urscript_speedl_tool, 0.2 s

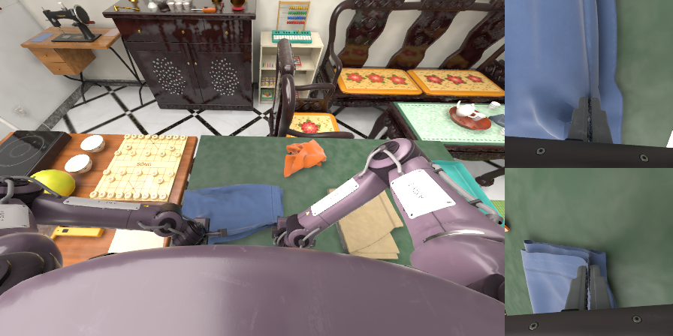R 118 727 186, 2 81 59, -4 59 -81, 3. L -177 709 135, 2 98 20, -1 21 -98, 2. Base. Head 2 58. Camera 1521, 0 85 53, 100 0 0

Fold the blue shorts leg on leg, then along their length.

speedl(in_tool([0.000, 0.000, 0.000, 0.00, 0.00, 0.00]), a=5) # right
rq_move(254) # right
speedl(in_tool([-0.005, 0.059, 0.005, 0.36, 0.03, 0.00]), a=5) # left
rq_move(255) # left
set_base([0.000, 0.000, 0.00])
set_head([0.00, 0.00])
